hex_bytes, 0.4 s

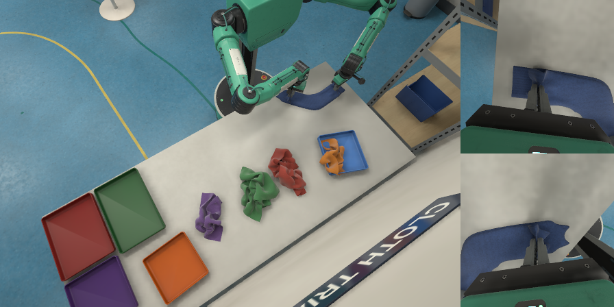R 324 1197 803, 0 100 0, -95 0 31, 4. L 586 1196 844, 0 100 0, -81 0 -59, 3. Base. Camera 2015, -1 94 35, 100 1 0

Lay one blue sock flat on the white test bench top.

7B18308D5800800800FF57AD7D58D5800800800FFF800800800
